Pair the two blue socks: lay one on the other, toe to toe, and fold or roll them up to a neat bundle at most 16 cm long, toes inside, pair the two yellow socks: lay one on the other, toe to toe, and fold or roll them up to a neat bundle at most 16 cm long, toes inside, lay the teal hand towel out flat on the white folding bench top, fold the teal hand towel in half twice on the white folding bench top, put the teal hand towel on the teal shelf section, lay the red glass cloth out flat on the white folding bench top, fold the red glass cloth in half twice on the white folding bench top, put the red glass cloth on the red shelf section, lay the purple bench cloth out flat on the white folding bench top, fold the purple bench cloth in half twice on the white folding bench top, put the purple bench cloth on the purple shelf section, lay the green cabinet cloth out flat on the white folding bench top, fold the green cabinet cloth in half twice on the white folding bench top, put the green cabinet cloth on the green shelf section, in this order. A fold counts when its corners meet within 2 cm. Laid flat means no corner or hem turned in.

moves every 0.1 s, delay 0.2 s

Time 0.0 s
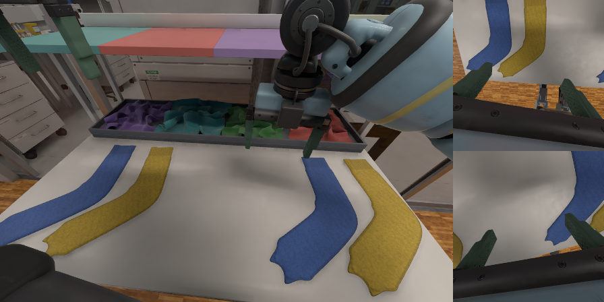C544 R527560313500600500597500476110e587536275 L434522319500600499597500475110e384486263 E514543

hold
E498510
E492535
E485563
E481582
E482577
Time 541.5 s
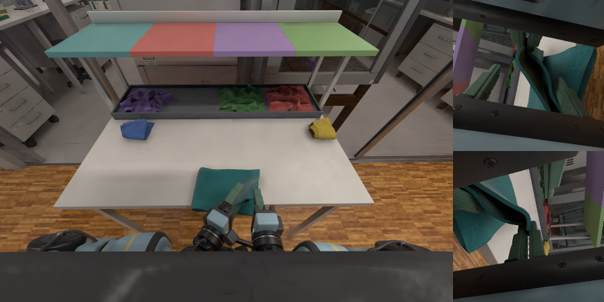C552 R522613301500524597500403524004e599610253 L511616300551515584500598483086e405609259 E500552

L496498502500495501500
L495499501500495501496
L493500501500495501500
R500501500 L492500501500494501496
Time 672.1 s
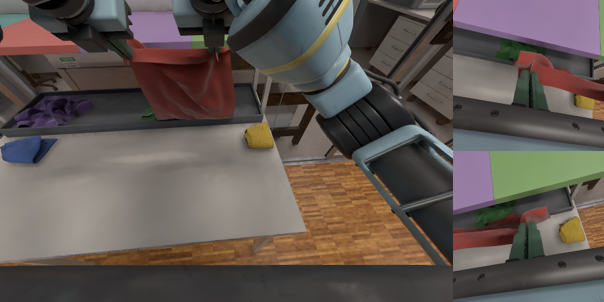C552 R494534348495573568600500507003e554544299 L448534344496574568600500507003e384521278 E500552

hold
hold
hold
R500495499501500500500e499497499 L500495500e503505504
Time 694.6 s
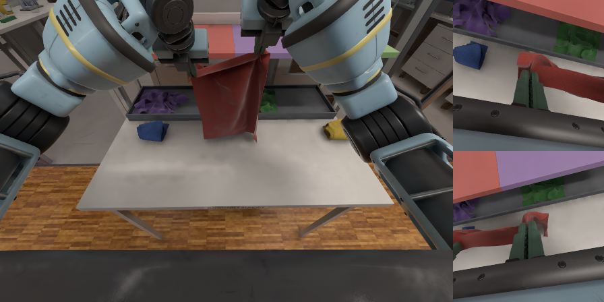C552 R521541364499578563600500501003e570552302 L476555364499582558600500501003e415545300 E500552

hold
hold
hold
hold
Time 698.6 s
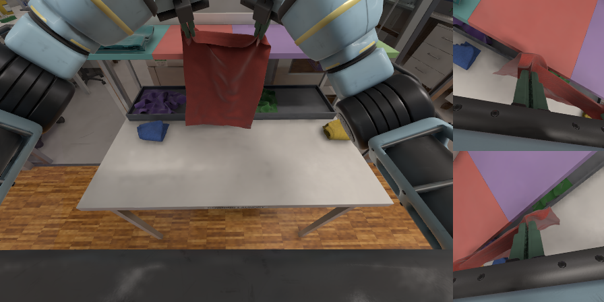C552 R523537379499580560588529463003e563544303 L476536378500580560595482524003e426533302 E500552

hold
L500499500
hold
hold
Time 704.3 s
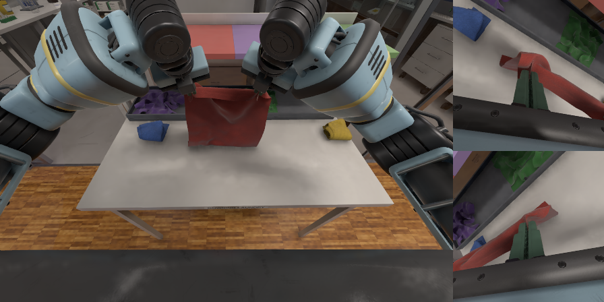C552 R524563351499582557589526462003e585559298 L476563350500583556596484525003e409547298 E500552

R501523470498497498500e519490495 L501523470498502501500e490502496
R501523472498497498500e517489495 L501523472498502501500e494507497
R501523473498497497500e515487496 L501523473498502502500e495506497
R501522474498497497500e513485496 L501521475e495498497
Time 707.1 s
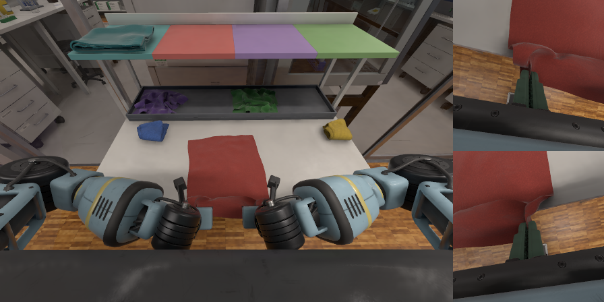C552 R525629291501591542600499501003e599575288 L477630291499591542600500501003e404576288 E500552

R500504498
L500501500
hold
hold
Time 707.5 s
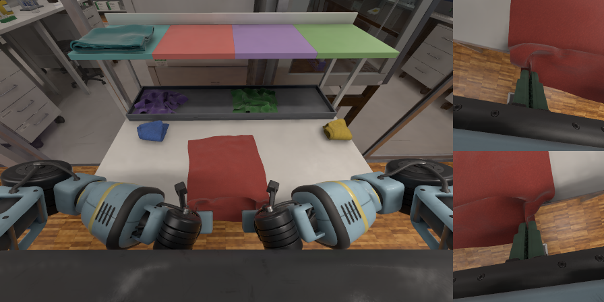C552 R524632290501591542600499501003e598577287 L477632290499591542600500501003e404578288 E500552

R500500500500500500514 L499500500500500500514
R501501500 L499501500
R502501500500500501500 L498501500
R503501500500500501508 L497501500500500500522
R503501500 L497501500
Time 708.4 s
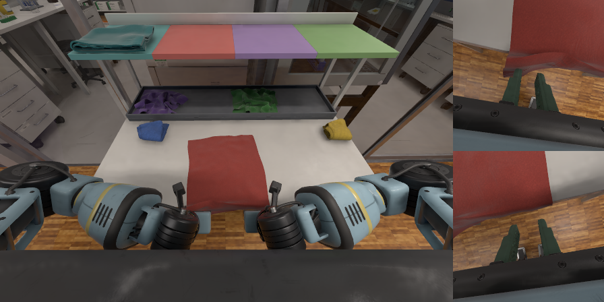C552 R526633290500591542600500501037e600577286 L476633290500591542600500501030e402578287 E500552

R501493499500500500505e500494503 L499493499500500500505
R500486499e500491505 L499487500
R500481500500500500504e500490506 L499481500500500500505
R500480500 L499480500
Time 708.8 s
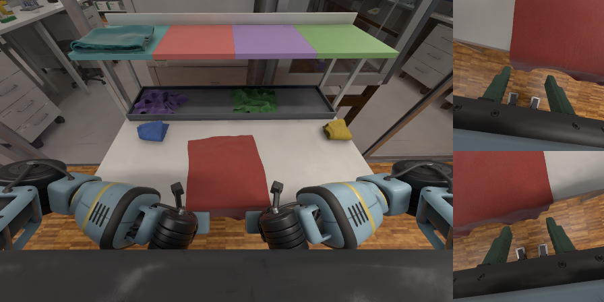C552 R526631290500591543600500501055e601576286 L475631289500591542600500501056e402577287 E500552

R500483500 L499482500
R500489500 L500489500
hold
L500500500
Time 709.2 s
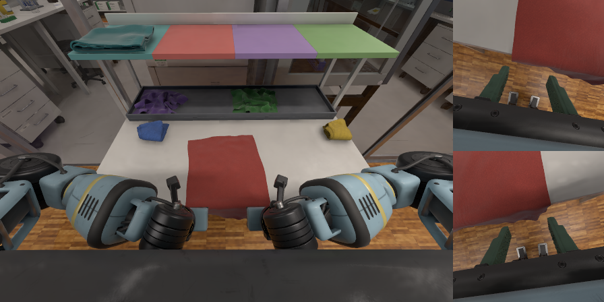C552 R526623290499591543600500501059e600572288 L475623289500591542600500501061e402574289 E500552

hold
hold
hold
hold
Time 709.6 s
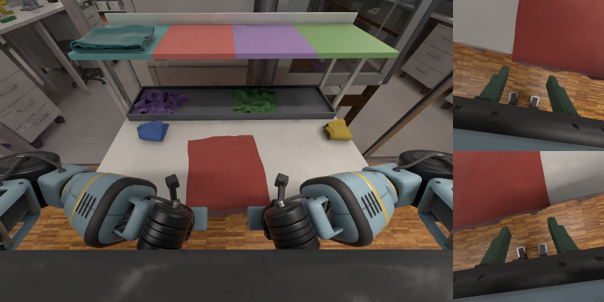C552 R527622290500591543600500501059e600572288 L475622289500591542600500501061e402573289 E500552

hold
hold
hold
hold
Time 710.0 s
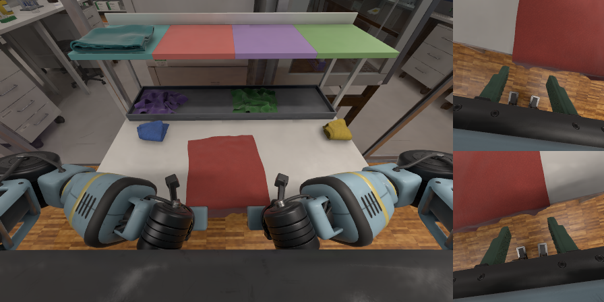C552 R527622290500591543600500501059e600572288 L475622289500591542600500501061e402573289 E500552

hold
hold
hold
R499500501500500500506 L500500501500500500505
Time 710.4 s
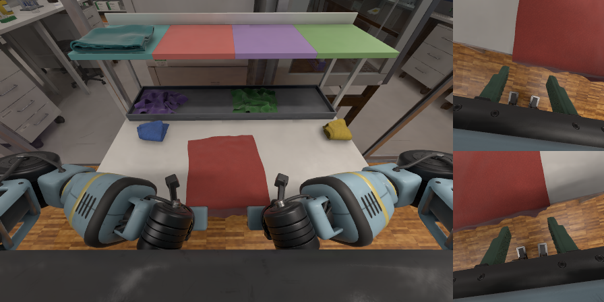C552 R527622290500591543600500501059e600572288 L475622289500591542600500501061e402573289 E500552

R499499507 L500499506
R498497514500499500504 L499498513500499500503
R497496524 L499497522500498500500
R495495533e502487504 L499495531500498500500e494486502
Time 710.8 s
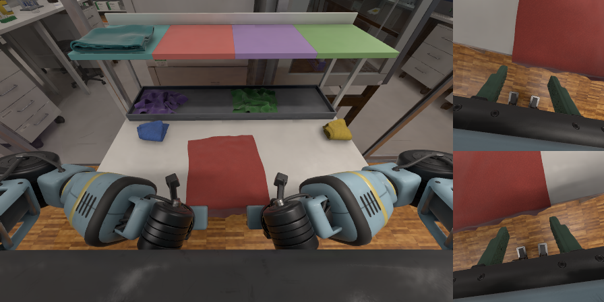C552 R526622291499591543600500501065e600572288 L475622290500591542600500501066e402573289 E500552

R495494542500499500500e501484505 L498494539500497500500e493484503
R494493547500498500504e500485505 L496493544500497500504e494485502
R494493551e497487506 L496494547500497500500e495488502
R493493552500499500500e494488507 L497494549500496499500e499489503
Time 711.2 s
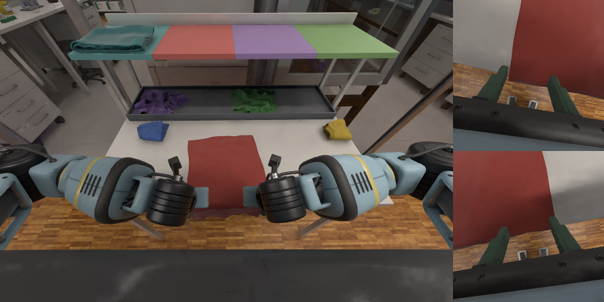C552 R524620304499591542600500502064e601567290 L474620303498591542600500505064e399568290 E500552

R493495551500499500500e491491507 L497496548500496500500e503492504
R494497548500499500500e490494507 L498498546500497500500e506494505
R494500546e488496507 L499501544500497500500e508496506
R495505546500499500505e485499507 L499504543500497500505e510498506
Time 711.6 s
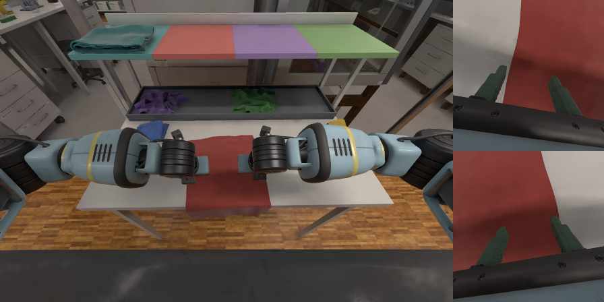C552 R522618326499591542600499504068e599562293 L473618324496591541599500510068e399563291 E500552

R495509549e482501507 L498508546501497500500e513500506
R495513551e478504507 L498512548501497500497e517503506
R495515551501499501497e474505507 L499514548500497500500e521504507
R495516549 L500514546500497500500e524504508
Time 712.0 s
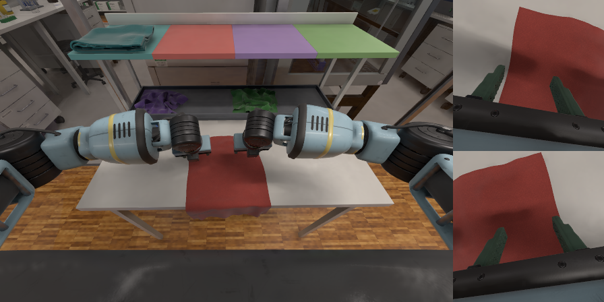C552 R519619347498591541600499505073e592561296 L472619343494591541599500515073e404562294 E500552

R495515543 L500514541501497500500e524504507
R495514536 L499513536501497500500
R496509527 L499510526
R498507518 L500507517501499500500
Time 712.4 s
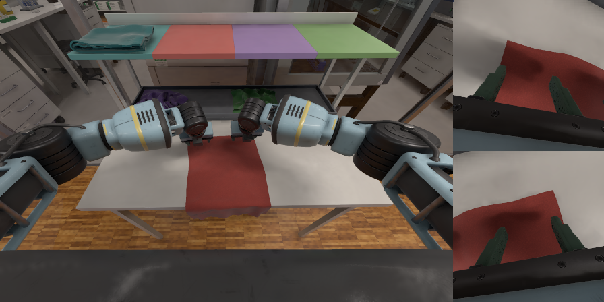C552 R517626368497591541600500506070e579563299 L472625363492591540598500519070e414564297 E500552

R499504508 L501503508
hold
L500501500500500500500
hold
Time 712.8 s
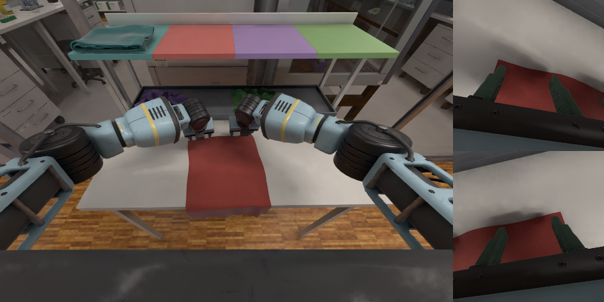C552 R516629376497591542600500506070e572564300 L472628371491591541598500522070e420565298 E500552

L500500500
hold
R499502500 L500502500
R499504500 L500504499
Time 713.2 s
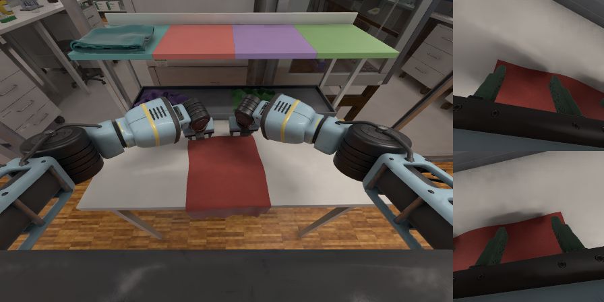C552 R516629376497591542600500506070e572565300 L472629371491591541598500521070e420565298 E500552

R499506500 L500507499
R500508500500499499500 L500509499
R499509500 L501511499
R499509501 L500510499
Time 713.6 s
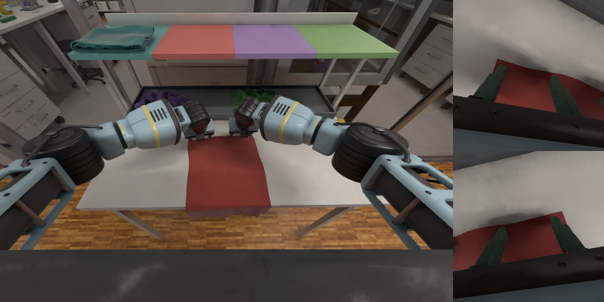C552 R516631376497591542600500506070e571565299 L472631371491591541598500522070e420566298 E500552

R500507501 L500507499
R500505500 L500505500500500499500
L501503500
hold
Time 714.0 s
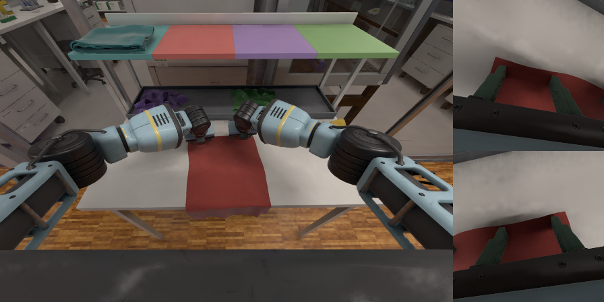C552 R516634377498591542600499507070e569567299 L472634371491591541598500522070e421568298 E500552

hold
R501501501 L501502501500500500500
R501501502501500500500 L501503502
R502501504 L502503505501501500500
R503502506502501500500 L502503507502502500500
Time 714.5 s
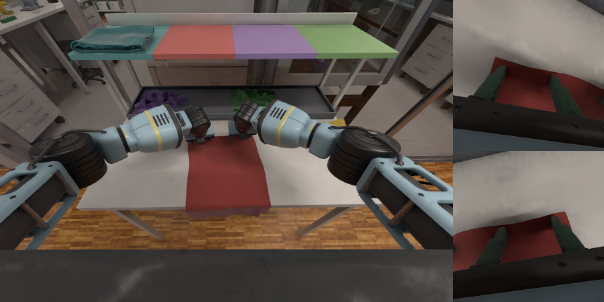C552 R516634377497591542600500507070e569568299 L472634371491591541598500522070e421569298 E500552

R503502508503501501500 L502503509503503500500
R503502509503501501500 L502504510503503501500
R504502510503501500500 L503504512503503501500
R504502510504501500500 L504504513504503500500
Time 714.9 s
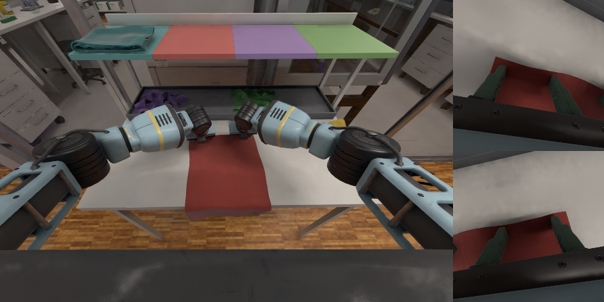C552 R517634379497589545600500506070e569568299 L473634374492590544598500519070e422569298 E500552

R505502510504501501500 L503505513504503500500
R505503510504501501500 L503505513504503501500
R505503510504501500500 L503505512503503501500
R504503509504501500500 L503506511503503500500e507500501
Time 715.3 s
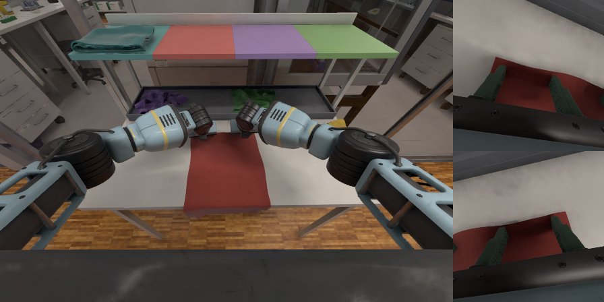C552 R518634383497587550600500505070e569568299 L474634379493587549599500515070e425569299 E500552

R503503510504500501500 L502506511503503500500e506500501
R503503510504501501500 L502506512504502500500
R504503510504501500500 L502506512504503500500
R504504510504501500500 L502506512504503500500
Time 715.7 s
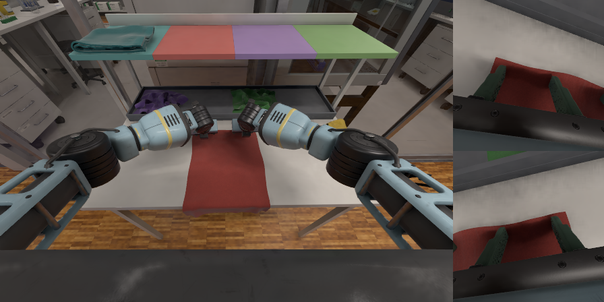C552 R520634386497583555600500504070e569569299 L476634384494584554599500511070e428569299 E500552

R504504510504501501500 L502506512504503500500
R503504510504501501500 L502506512504503500500
R504504510504501500500 L503505512504503500500
R503504509504500500500 L503505511504503500500
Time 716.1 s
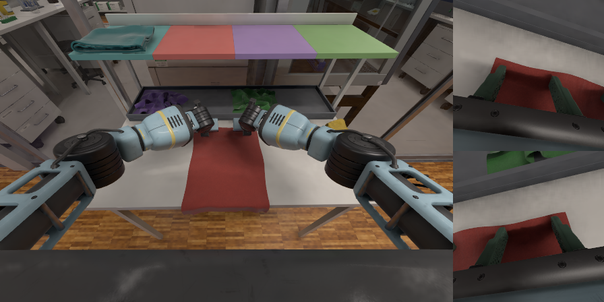C552 R521634390498580560600500503070e568570299 L477634388496580560600500507070e431569299 E500552

R504504508503500501500e499499501 L502505510503503500500
R504504507502501501500 L501506508502502500500
R503504506502501500500 L501506506502501500500
R501504504 L501506504501501500500
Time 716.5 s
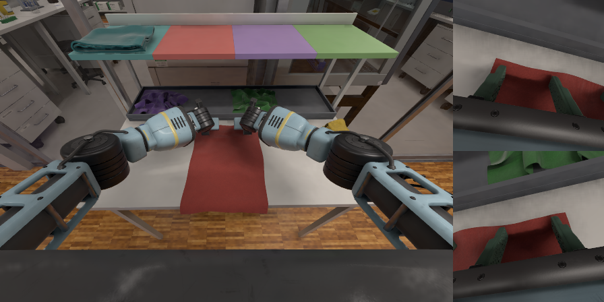C552 R522634393498576565600500502070e568570299 L478634393498576565600500502070e433570299 E500552

hold
hold
hold
R501504502 L499506502
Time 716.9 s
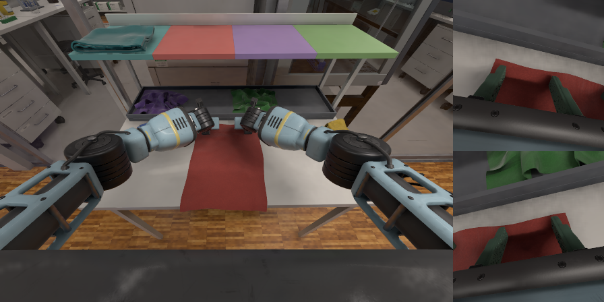C552 R523634395499574567600500502070e567570299 L479634394499575567600500501070e435571299 E500552

R501504504500500500500 L499506504
R501504506501500500500 L499506506500500500500
R500505508 L498506507
R500505509501501501500 L498507508501500500500
R501505509 L498507509
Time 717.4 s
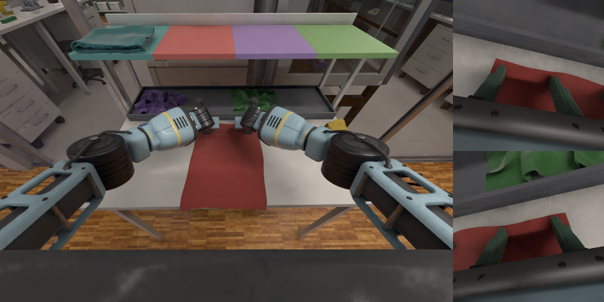C552 R523634396499574568600500502070e566570299 L479634396499574567600500501070e436571299 E500552

R501506509501500500500 L498507508500500500500
R500506508 L498507508500500500500
R500506506 L499507507
R500506505 L499508505
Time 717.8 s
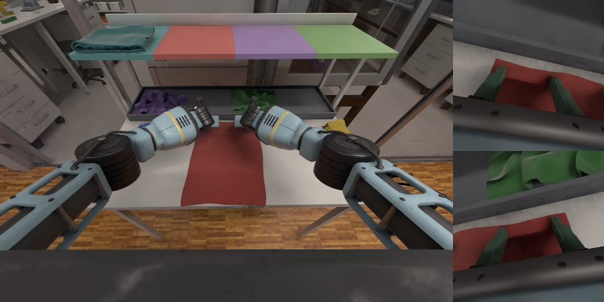C552 R523634399499572569600500501070e561571299 L478634399499573568600500501070e440571299 E500552

hold
R501506502500500500500
hold
hold
